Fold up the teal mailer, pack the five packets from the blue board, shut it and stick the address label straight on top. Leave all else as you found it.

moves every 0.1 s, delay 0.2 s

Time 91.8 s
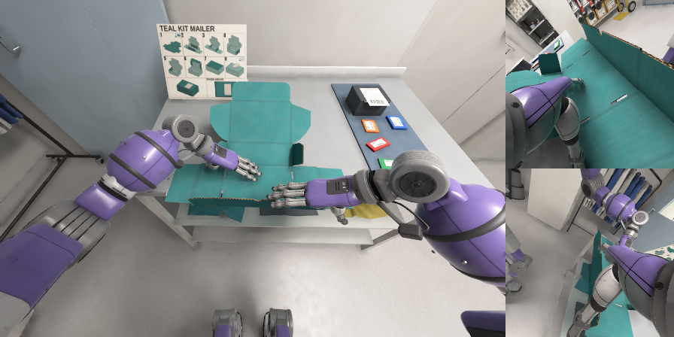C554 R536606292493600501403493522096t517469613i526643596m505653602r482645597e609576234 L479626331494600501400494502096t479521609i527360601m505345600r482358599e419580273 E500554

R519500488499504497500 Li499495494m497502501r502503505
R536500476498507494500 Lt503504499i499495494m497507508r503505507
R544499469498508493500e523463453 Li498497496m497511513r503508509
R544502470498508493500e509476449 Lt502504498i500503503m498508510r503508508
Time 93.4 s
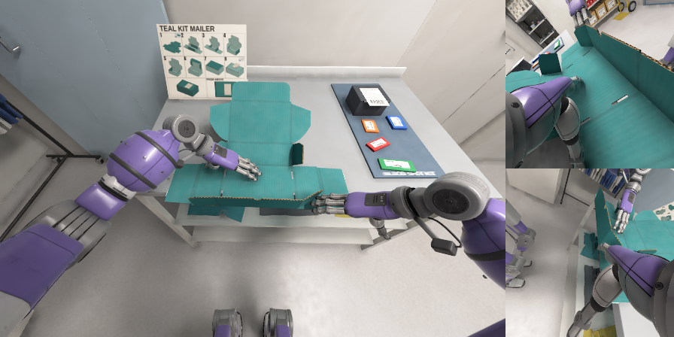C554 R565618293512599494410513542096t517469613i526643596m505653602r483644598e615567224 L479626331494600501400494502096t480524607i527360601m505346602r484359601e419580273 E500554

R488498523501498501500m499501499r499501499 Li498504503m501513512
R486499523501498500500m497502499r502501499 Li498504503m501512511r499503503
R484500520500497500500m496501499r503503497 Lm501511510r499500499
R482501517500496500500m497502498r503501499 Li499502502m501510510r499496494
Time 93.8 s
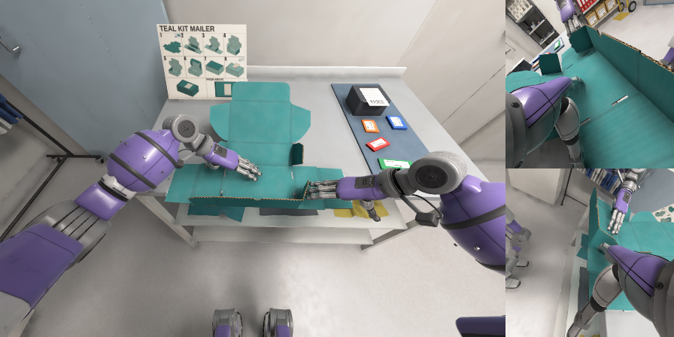C554 R561617303511599495409512539096t517469613i526643596m505652603r479645597e611572235 L479626331495600501400495502096t480524607i526362602m504347603r483360603e419580273 E500554

R479501513500496500500m499502497 Li500501501m501509509r500495494
R477502509500495500500m501505494 Li500503503r500497495
R476502502500493500500i501500501m502503495 Li501505505m502510510r501501502
R477503496501493500500i502499503m502502497 Li501505506m502511511r501504504
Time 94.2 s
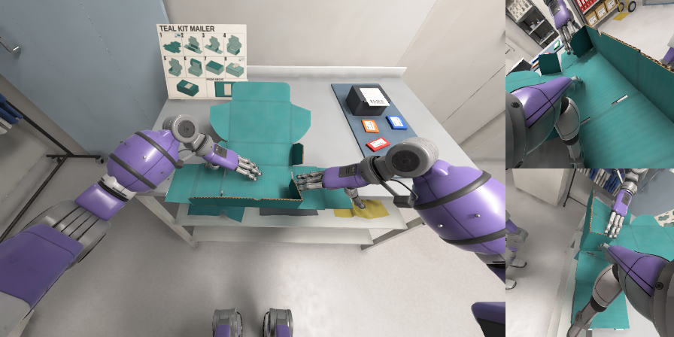C554 R552618309512599496406513532096t517469613i526642597m502654602r482647596e606577243 L479626331494600501400494502096t480524607i525361601m504346601r482355597e419580272 E500554

R484502495501495500500m502498502 Lr501503504
R492501496500497500500i502500500 Lm502510511
Ri502505494 Lr500502502
Ri502505494m500499501 Li501500499r500501502
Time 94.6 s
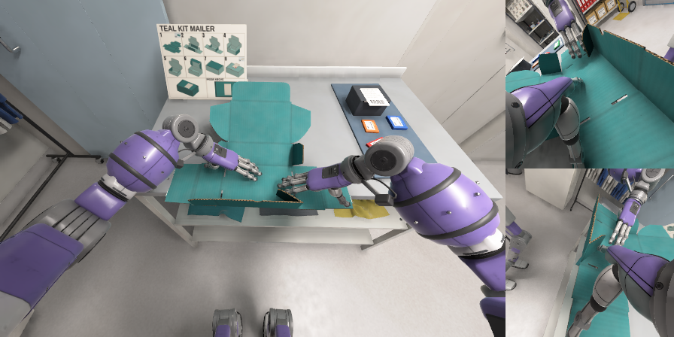C554 R546618308512599497404513526096t517469613i527641600m504655600r482647596e603579246 L479626331494600501400494502096t480524607i526361602m505346601r483358601e420580273 E500554

Ri501505494 Li501495494m501510510r500501502
Ri500504493 Lm501507507r500502502
Ri499504494 Li501495494m500505505r500501500
Ri498504494 Li500495494m500505505r499497496
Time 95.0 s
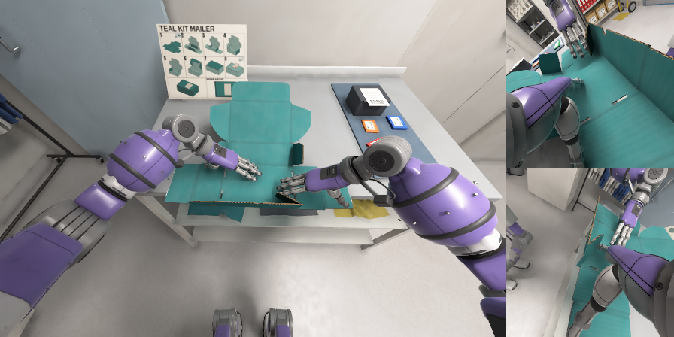C554 R545618308512599497404513525096t517469613i528646595m505653602r482647596e603579246 L479626331494600501400494502096t480524607i526360601m505346601r483358601e419580272 E500554

Ri499504493 Li500495493r499499498
Ri500504493 Lm500508508r500502501
Ri503504494 Li499502502m500511512r500506505
Ri505504494 Lt500500501i500502503m500513514r501509508
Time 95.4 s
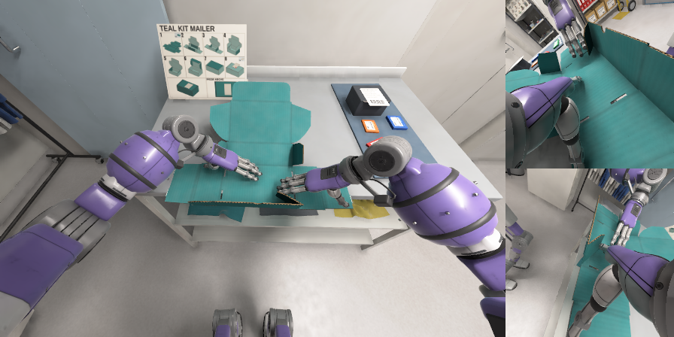C554 R545618308512599497404513525096t517469613i525648591m505653602r482647596e603579245 L479626331493600501400493502096t480524607i527355595m504344598r482356598e419580272 E500554

Ri506503494 Li500502502m501511512r501508509
Ri505500500 Li501499498m501511512r502505506
Ri502494509 Lt500502499i501497497m502511512r502505506
Ri498489515 Li501495494
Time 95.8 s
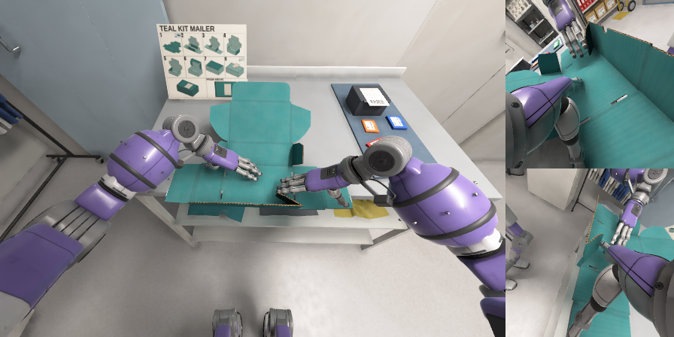C554 R545618308512599497404513525096t517469613i530651585m505653602r482647596e603579246 L479626331494600501400494502096t480520610i526359600m504346601r483360602e419580273 E500554

Ri494489514 Li500495494m501512512r502504505
Ri492489512 Li499502502m501509509r501504504
Ri492491508 Lt501503499i499505506m500507507r501504503
Ri496497503 Li499506506m500506505r499495494
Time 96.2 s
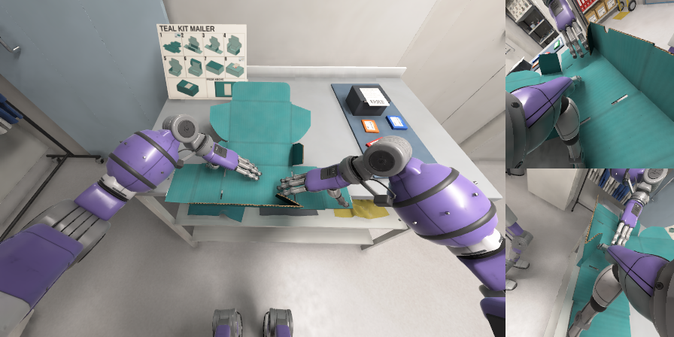C554 R545618308512599497404513525096t517469613i526641600m505653602r482647596e603579246 L479626331494600502400494502096t480520610i527354594m505346602r484359603e419580272 E500554

Ri502506494
Ri508509491
Ri513508491 Lt502505498i500502502m500501502r499495494
Ri514507491 Lt504506498i501504505m500505506r499495494
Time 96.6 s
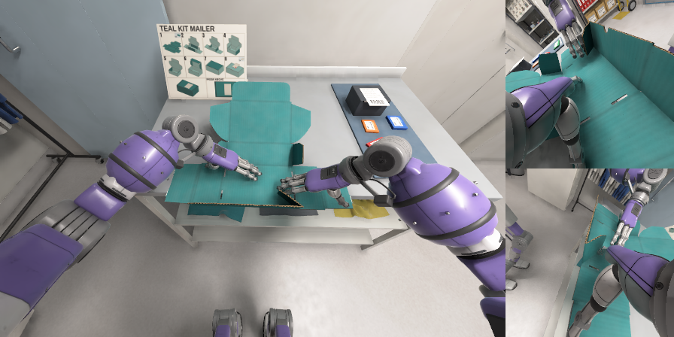C554 R545619308512599497404513525096t517469613i523640600m505653602r482647596e603579245 L479626331493600501400493502096t480520610i526359599m504345600r483357600e419580272 E500554

Ri512505491 Lt505506498i501505506m500505507r499495493
Ri504504494 Li502505506m500505507r500499498
Ri494502498 Lt501500500i502509509m500506508r500502502
Ri487498504 Lt498498500i502511510m501510511
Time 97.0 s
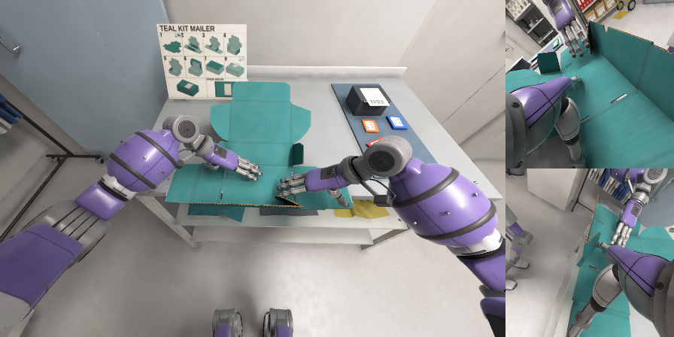C554 R545618308512599497404513525096t517469613i537647591m505653602r482647596e603579245 L479626331493600501400493502096t484527608i526358599m504344599r482352595e420580272 E500554

Ri487496506 Lt497498501i502507507m501507509
R502501501i486492509 Li502504504m500504504
R507500503500502500500i490490510 Li501502501m500502501
R514499505500505500500i498491509 Lt500502499i501499498m499500500r500496496
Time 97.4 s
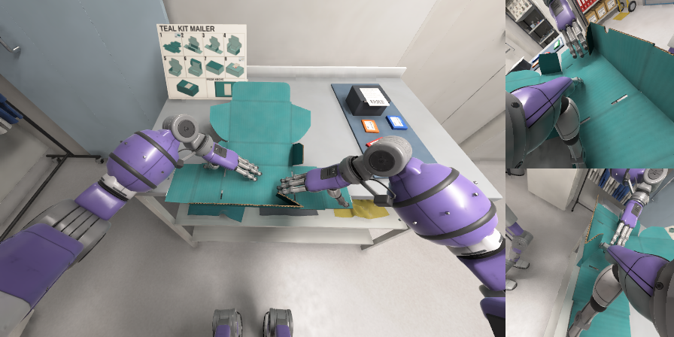C554 R546619308512599497404513525096t517469613i521644596m505653602r482647596e603579245 L479626331494600501400494502096t482522610i527360601m505345601r483357600e419580273 E500554

R519498505500506500500i508497504 Li501498497m499504503r500495493
R520498503500506500500i510504497e507496491 Li500502502m499507507r500495493
R520498497500505500500i507506494 Lt502503499i499506506m499509510r500500499
R520499491500504500500i503505494 Lt503503499i499509509m499509511r500506507
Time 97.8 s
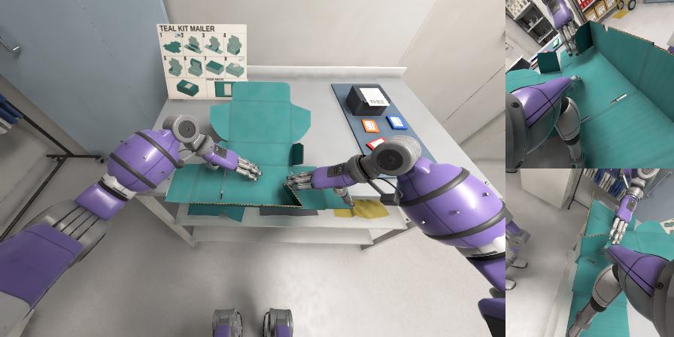C554 R552618309512599496406513531096t517469613i522637604m504653602r482647596e606577243 L479626331492600501400492502096t481522610i527357598m504343597r483353595e420580273 E500554

R520499489500503500500 Lt503503499i499508508m500507509
R518499490500503500500
R510500494 Lt496499499i500502503m502503504r501503504
Li501503504m502505506r501505505
